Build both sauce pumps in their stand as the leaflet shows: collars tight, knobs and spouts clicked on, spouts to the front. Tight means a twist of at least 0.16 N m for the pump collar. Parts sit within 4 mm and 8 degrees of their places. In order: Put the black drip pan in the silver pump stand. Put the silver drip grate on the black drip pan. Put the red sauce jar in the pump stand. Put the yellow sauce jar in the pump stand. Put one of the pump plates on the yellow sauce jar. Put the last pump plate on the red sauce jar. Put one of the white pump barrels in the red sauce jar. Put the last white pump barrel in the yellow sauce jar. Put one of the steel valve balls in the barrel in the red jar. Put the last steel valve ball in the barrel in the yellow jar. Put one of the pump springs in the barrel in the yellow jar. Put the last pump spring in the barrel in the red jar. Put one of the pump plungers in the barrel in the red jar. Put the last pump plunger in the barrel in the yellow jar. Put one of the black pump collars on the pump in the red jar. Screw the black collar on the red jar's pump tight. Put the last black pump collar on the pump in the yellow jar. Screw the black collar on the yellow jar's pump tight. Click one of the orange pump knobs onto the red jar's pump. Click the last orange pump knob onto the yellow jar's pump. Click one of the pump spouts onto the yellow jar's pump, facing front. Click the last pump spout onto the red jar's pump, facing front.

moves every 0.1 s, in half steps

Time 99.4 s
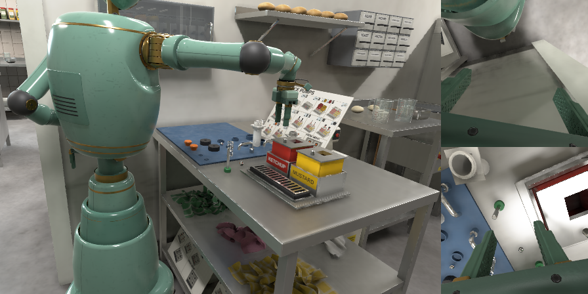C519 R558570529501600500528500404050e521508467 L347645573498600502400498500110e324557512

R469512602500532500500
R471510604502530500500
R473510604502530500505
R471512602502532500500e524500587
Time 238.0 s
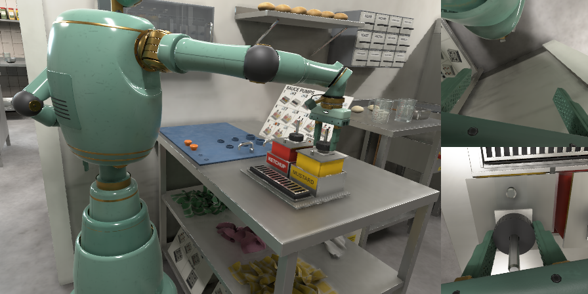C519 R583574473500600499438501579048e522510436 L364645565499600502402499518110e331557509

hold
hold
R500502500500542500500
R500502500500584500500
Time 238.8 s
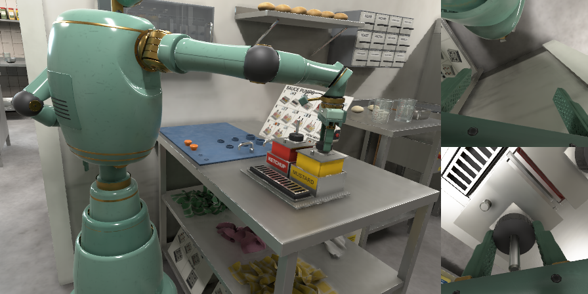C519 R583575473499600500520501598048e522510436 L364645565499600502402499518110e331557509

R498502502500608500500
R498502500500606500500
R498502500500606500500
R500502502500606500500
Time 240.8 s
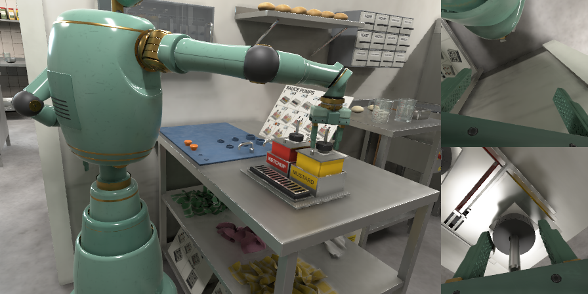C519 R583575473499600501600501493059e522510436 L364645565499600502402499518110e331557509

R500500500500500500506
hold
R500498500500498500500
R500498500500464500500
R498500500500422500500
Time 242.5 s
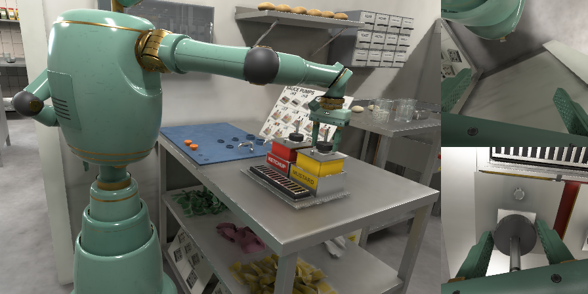C519 R584575473500600500420500560058e522511436 L364645565499600502402499518110e331557509

R500500500500390500500
R500500500500390500500
R500500500500390500500
R498500500500390500500
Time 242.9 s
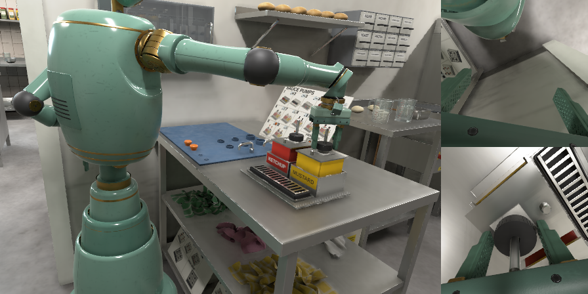C519 R584575473500600500401500485058e522512436 L364645565499600502402499518110e331557509

R498500500500392500500
R500500500500392498500
R500500500500390498500
R500498500500390500500
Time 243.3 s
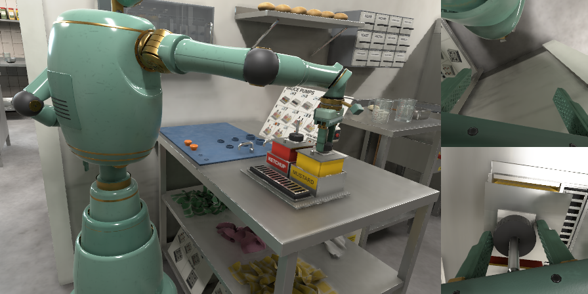C519 R584575473501600500442501419058e522512436 L364645565499600502402499518110e331557509

R498498498500390500500
R498500500500390500500
R500500500500390500500
R500500500500390500500e500494498
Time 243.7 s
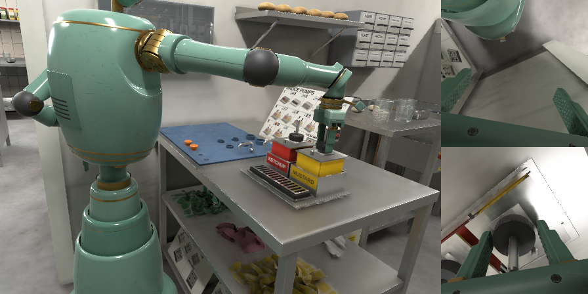C519 R583575474500600500518500402058e522512436 L364645565499600502402499518110e331557509

R500498500500390500500
R500496500502394500500
R500500500500426500500
R500500500500468500500
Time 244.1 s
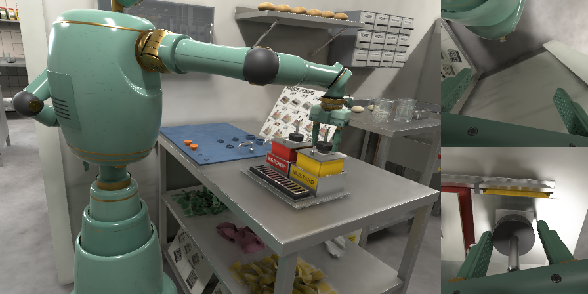C519 R583575474500600501572500431058e522511436 L364645565499600502402499518110e331557509

hold
R500498500500502500486
R500498498500502500500
hold
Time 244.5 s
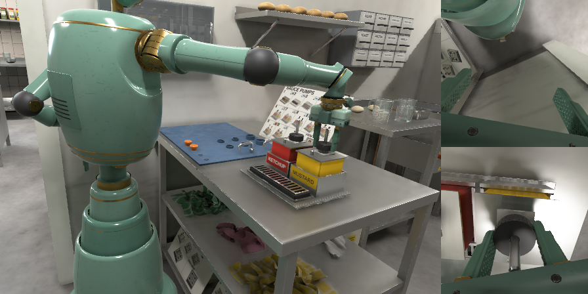C519 R583575474500600501572501431049e522511436 L364645565499600502402499518110e331557509

R498500500
hold
hold
R500500500
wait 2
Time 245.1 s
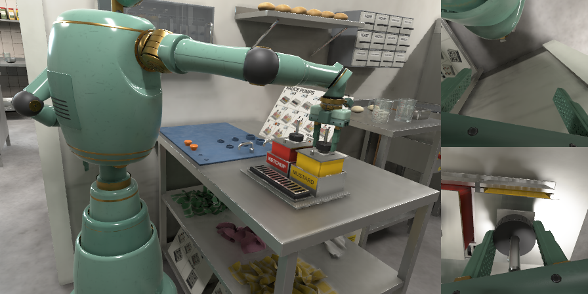C519 R583575474500600501572501431049e522511436 L364645565499600502402499518110e331557509

R500500500500544500500
R500500500500588500500
R500500500500608500500
R500500500500610500500
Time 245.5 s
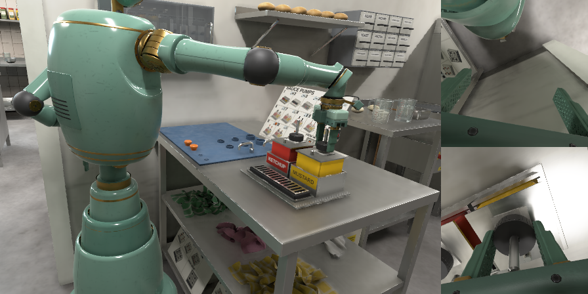C519 R583575474500600500520500402049e522512436 L364645565499600502402499518110e331557509

R500500500500610500500
R500500500500610500500
R500500500500610500500
R500500500500610500500
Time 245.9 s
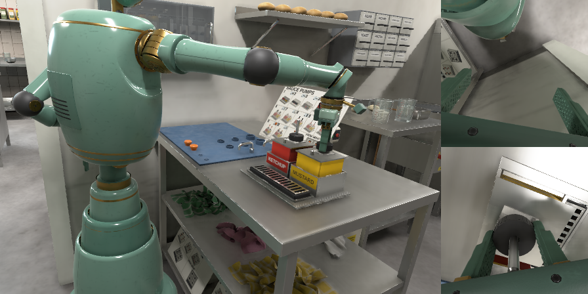C519 R584575473500600500444500417049e522512436 L364645565499600502402499518110e331557509

R500500500500610500500
R500500500500610500500
R500500500500610500500
R500500500500610500500
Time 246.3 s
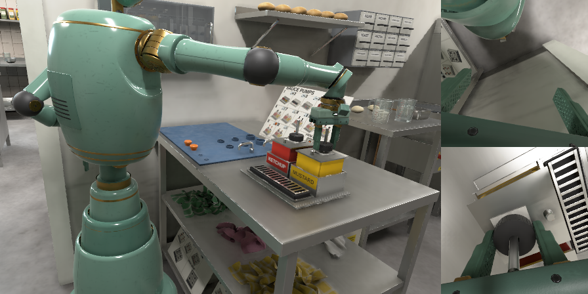C519 R584575473500600500404500473049e522512436 L364645565499600502402499518110e331557509

R500500500500610500500
R500500500500610500500
R500500500500610500500
R500500500500608500500
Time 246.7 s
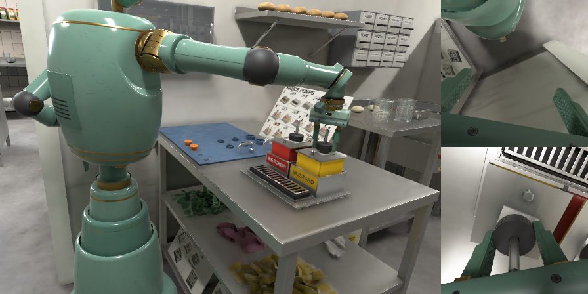C519 R584575473500600500414500550049e522512436 L364645565499600502402499518110e331557509

R500500500500608500500
R500500500500610500500
R500500500500610500500
R500500500500610500500
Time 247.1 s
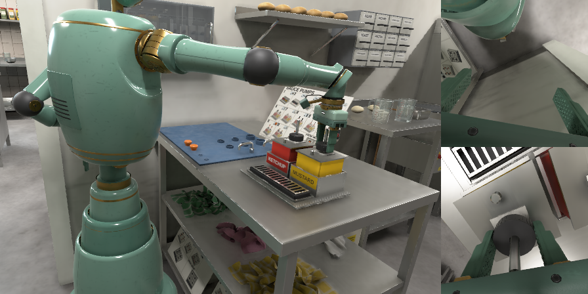C519 R583575473500600500475500597049e522512436 L364645565499600502402499518110e331557509

R498500500500610500500
R498500500500610500500
R500500500500610500500
R500500500500610500500
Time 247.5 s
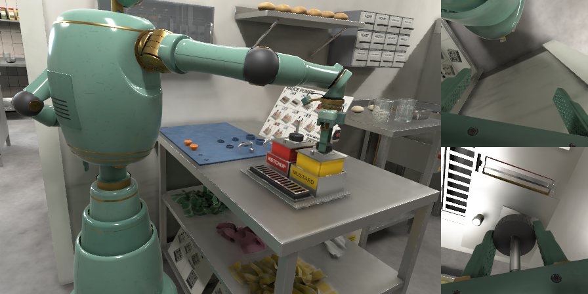C519 R583576473499600500560501580049e522512436 L364645565499600502402499518110e331557509

R500500500500610500500e504492500
R500500500500610500500
R500500500500610500500
R498500500500602500500
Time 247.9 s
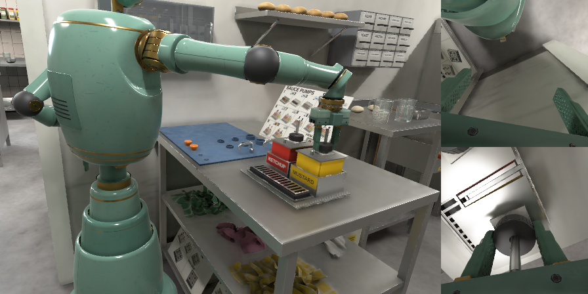C519 R583576473500600500599500513049e522511436 L364645565499600502402499518110e331557509

R498500500500566500500
hold
hold
hold
R498500500500500500514
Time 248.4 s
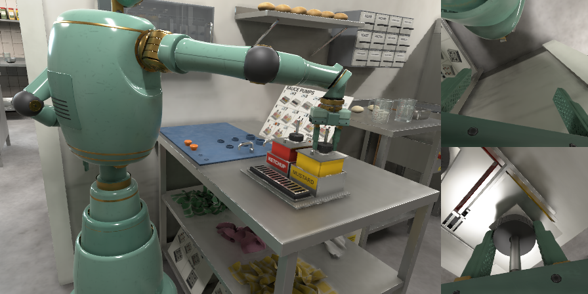C519 R583576473500600500600500493049e522511436 L364645565499600502402499518110e331557509

R498500500500500500509
hold
R500500500
R500500500500476500500
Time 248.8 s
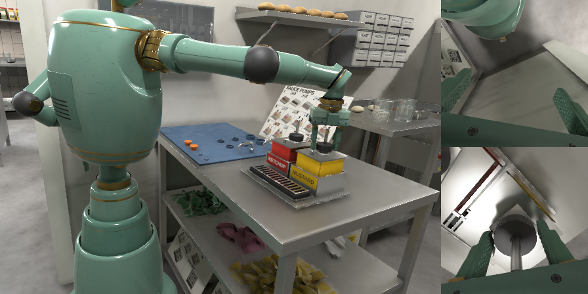C519 R583576473500600500600500493058e522511436 L364645565499600502402499518110e331557509

R500500500500434500500
R500498500500402502500
R500498500500392502500
R500498500500390500500
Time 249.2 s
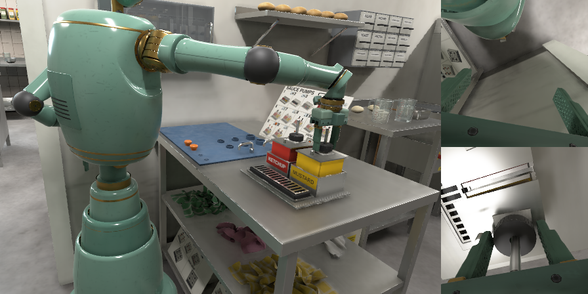C519 R583576473499600500586501551058e522511436 L364645565499600502402499518110e331557509

R500500500500390500500
R500498500500390500500
R500498500500390500500
R500498500500390500500
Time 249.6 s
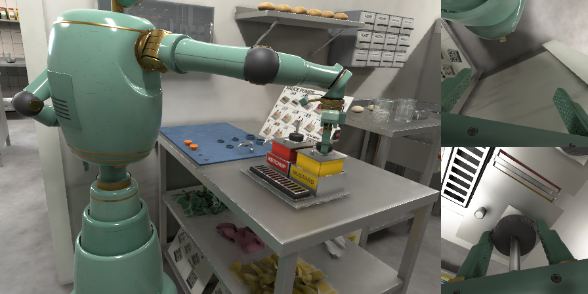C519 R583576473499600499523501597058e522511436 L364645565499600502402499518110e331557509

R498500500500390500500
R498500500500392500500
R500500500500392500500
R500500500498390500500
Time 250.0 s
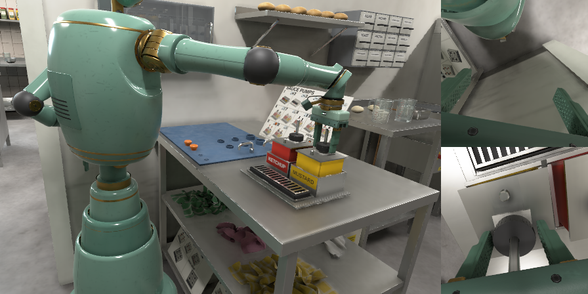C519 R583576473500600499447501585058e522511436 L364645565499600502402499518110e331557509

R500500500498390500500
R500500500500390500500
R500498500500390500500
R500498500500390500500
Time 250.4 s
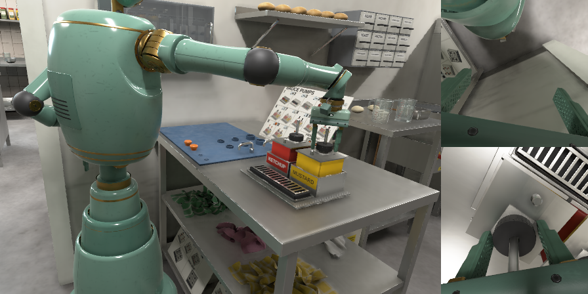C519 R584576473501600499402501521058e522512436 L364645565499600502402499518110e331557509

R498500500500390500500
R500500500500390500500
R500498500500392500500
R500500500500392500500
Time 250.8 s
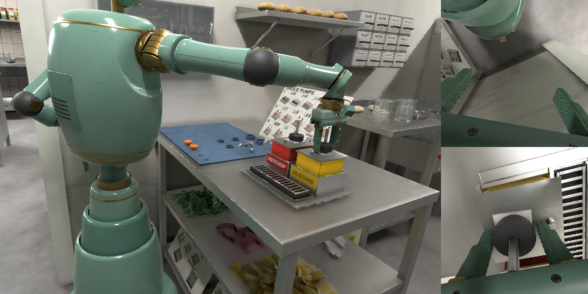C519 R584576473501600500417501444058e522512436 L364645565499600502402499518110e331557509

R500500500500390500500
R500500500500390500500
R500498502500390500500e502492500
R500498502500390500500
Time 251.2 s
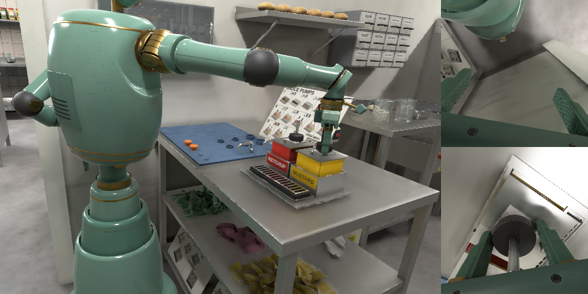C519 R584576473501600500472500404058e522512436 L364645565499600502402499518110e331557509

R500496500500390500500
R498500500500390500500
R498500500500390500500
R498498500500414500500
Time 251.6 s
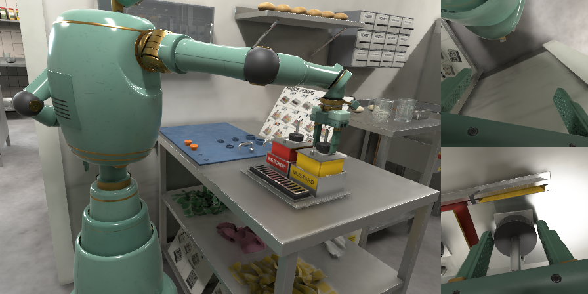C519 R583576474500600501549501413058e522511436 L364645565499600502402499518110e331557509

R498498500500458500500
hold
R500500500500500500500
R500500500500500500486
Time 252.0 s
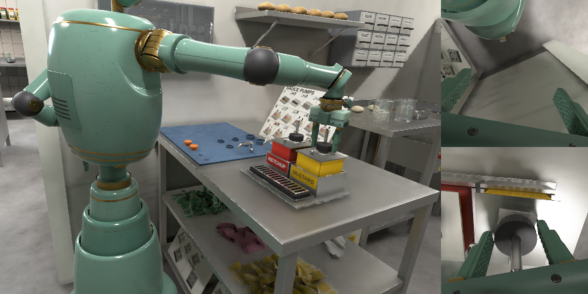C519 R583576474500600501572500431058e522511436 L364645565499600502402499518110e331557509

hold
R500498500
hold
hold
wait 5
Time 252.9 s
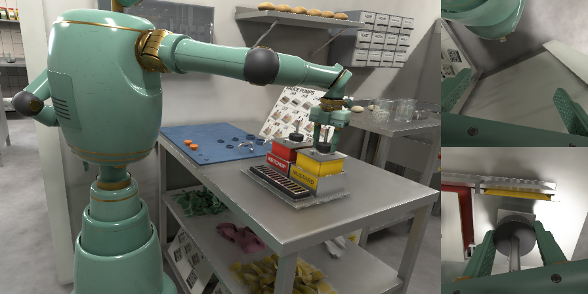C519 R583576474500600501572501431048e522512436 L364645565499600502402499518110e331557509

R500496500500544500500
R500496500500588500500
R500498500500608500500
R500498500500610498500
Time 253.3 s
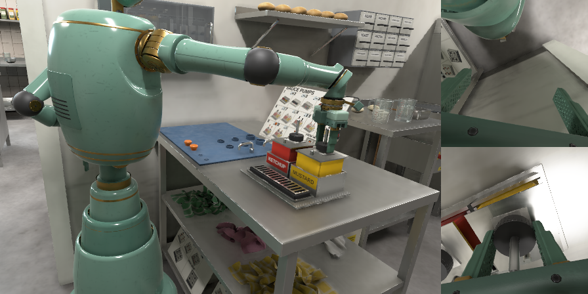C519 R584576474500600501530501405048e522512436 L364645565499600502402499518110e331557509

R500500500500610498500
R500500500500610500500
R500500500500610500500
R498498500500610500500
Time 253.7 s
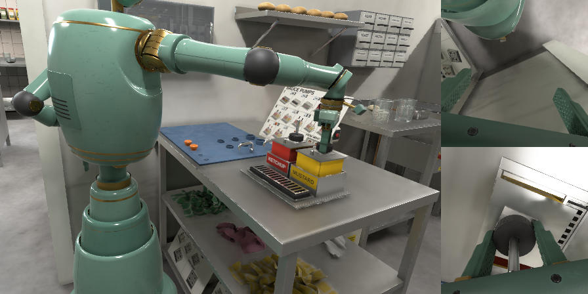C519 R584576473501600500444500417048e522512436 L364645565499600502402499518110e331557509

R498498500500610500500
R498498500500610500500
R498498500500610500500
R498498500500610500500
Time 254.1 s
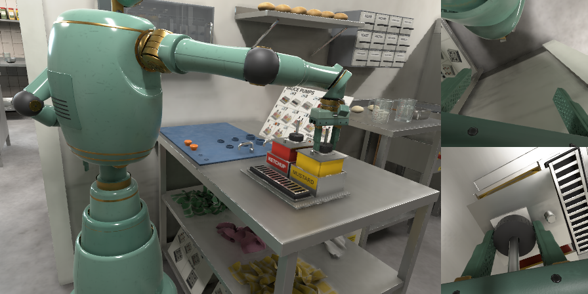C519 R584576473501600499402501483048e522511436 L364645565499600502402499518110e331557509

R498498500500610502500
R498498500500608502500
R498498500500610500500
R500498500500610500500
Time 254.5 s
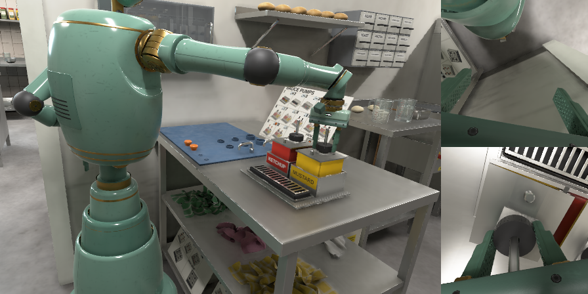C519 R584576473500600499419501558048e522512436 L364645565499600502402499518110e331557509

R500500500500610500500
R500500500500610500500
R498500500500610500500
R498500500500610500500
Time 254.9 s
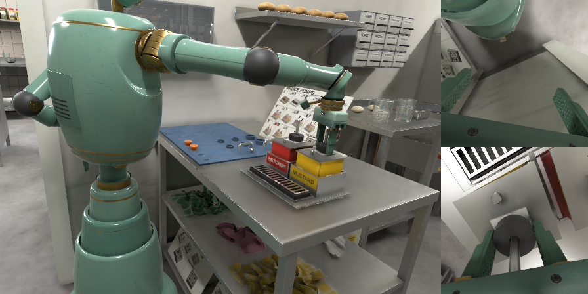C519 R583576473499600499485501599048e522512436 L364645565499600502402499518110e331557509

R498500500500610500500
R500500500500610500500
R500498500500610500500
R498498500500610500500
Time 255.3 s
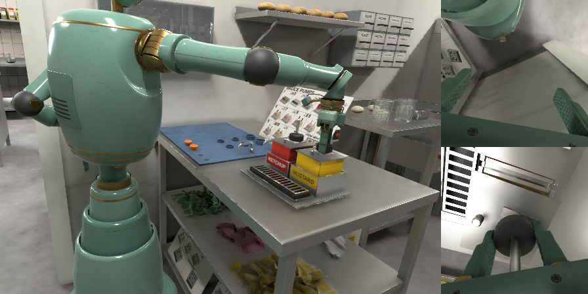C519 R583576473499600500560501580048e522512436 L364645565499600502402499518110e331557509

R498498500500610500500
R498500500500610500500
R498498502500608500500
R498498500500602500500
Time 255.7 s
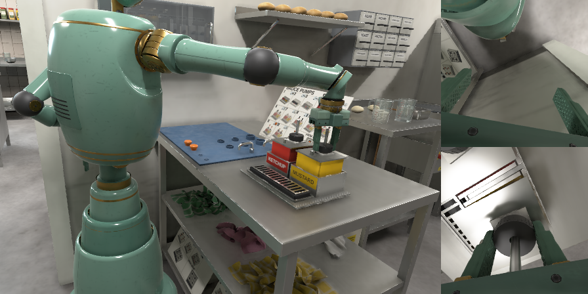C519 R583576473499600500599501513048e522512436 L364645565499600502402499518110e331557509

R498498500500566500500
hold
R498498500500504500500
hold
R498498500500500500514
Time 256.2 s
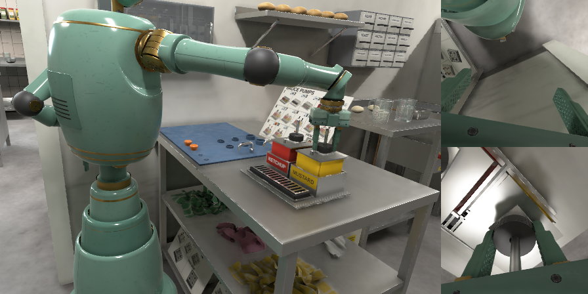C519 R583576473499600500600501493048e522512436 L364645565499600502402499518110e331557509

R498498500500500500509
R500498500
hold
R500500500500492500500
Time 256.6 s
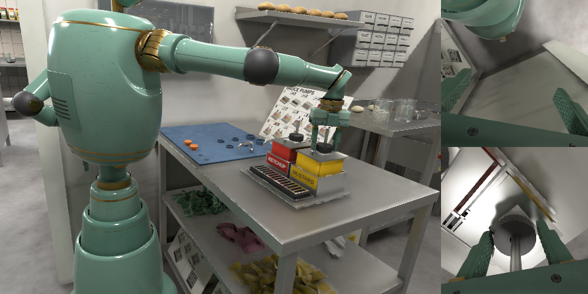C519 R583576473499600500600501493057e522512436 L364645565499600502402499518110e331557509

R498498500500454500500
R498498500500414500500
R498500500500394500500
R500500500500390500500
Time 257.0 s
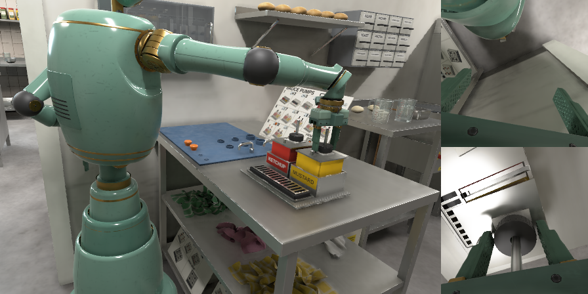C519 R583576473499600500594501534057e522512436 L364645565499600502402499518110e331557509

R500498500500388500500
R500500500500388500500
R500500500500390500500
R500500500500390500500
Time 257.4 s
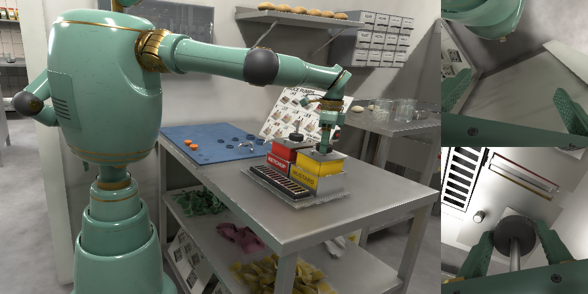C519 R583576473500600500531500595057e522512436 L364645565499600502402499518110e331557509

R500498500500388500500
R498500500500388500500
R500500500500390500500
R500500500498390500500
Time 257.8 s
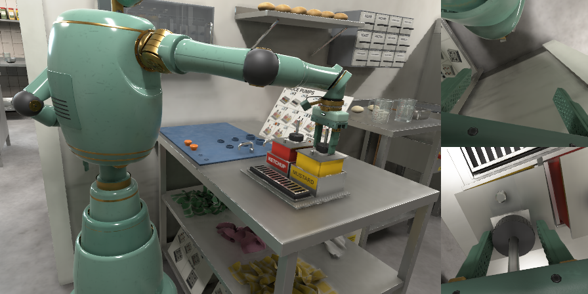C519 R583576473500600500453500588057e521512436 L364645565499600502402499518110e331557509

R500498500498390500500
R498498500500388500500
R498498500500388500500
R500500500500388500500
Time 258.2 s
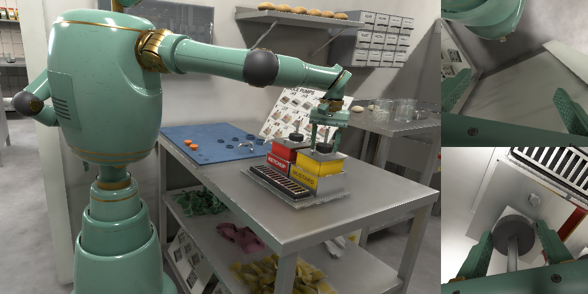C519 R583576473500600499404501527057e521512436 L364645565499600502402499518110e331557509

R500500500500390500500
R500500500500390500500
R500498500500390500500
R500498500500388500500
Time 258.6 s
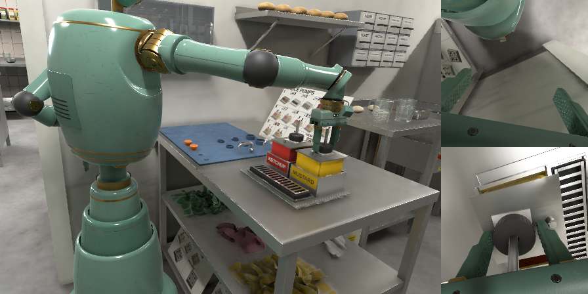C519 R584576473501600500414500449057e522513436 L364645565499600502402499518110e331557509

R500500500500388500500
R500500500500390500500
R500500500500390500500
R498500500500390500500
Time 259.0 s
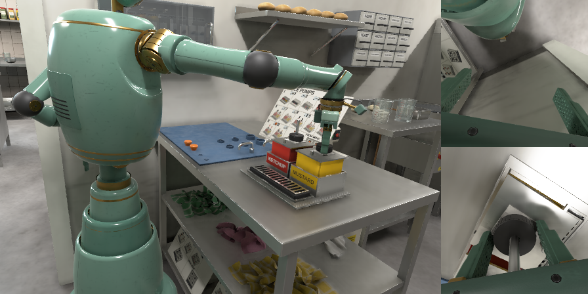C519 R584576474500600500477500403057e522513436 L364645565499600502402499518110e331557509

R498498500500388500500e500492498
R500498500500388500500
R500496500502390500500
R498500500502396500500
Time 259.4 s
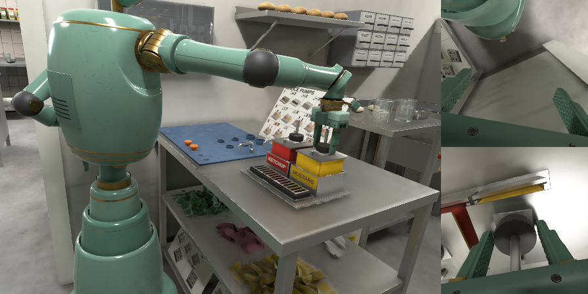C519 R583576474500600501555501416057e522513436 L364645565499600502402499518110e331557509

R500498500500434500500
R500500500500474500500
hold
R500500498500502500487
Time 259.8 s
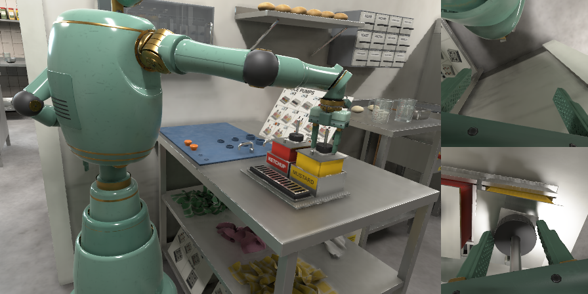C519 R583576474500600501577501436057e521513436 L364645565499600502402499518110e331557509

hold
hold
hold
hold
hold
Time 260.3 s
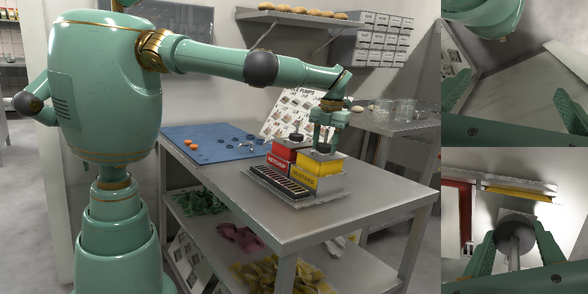C519 R583576473500600501577501436048e521513436 L364645565499600502402499518110e331557509

R500498502500542500500
R500500502500586500500
R498500500500606500500
R498498500498608500500
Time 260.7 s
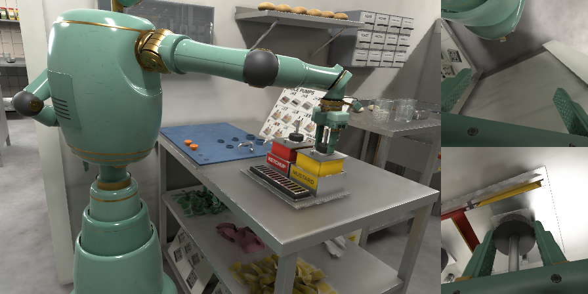C519 R583576474500600501537501407048e521513436 L364645565499600502402499518110e331557509

R498500500498608500500
R498500502500608500500
R500500500500608500500
R500500500500608500500
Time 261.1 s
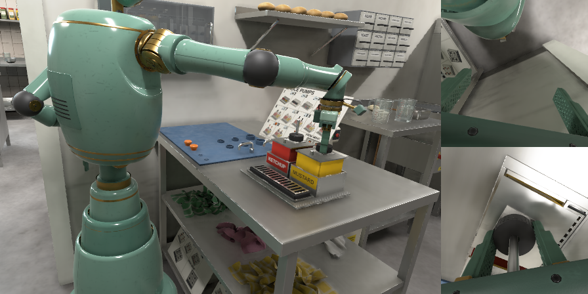C519 R584576473501600500461501408048e521513436 L364645565499600502402499518110e331557509

R500500500500608500500
R500500500500608500500
R500500500500608502500
R500500500498608502500
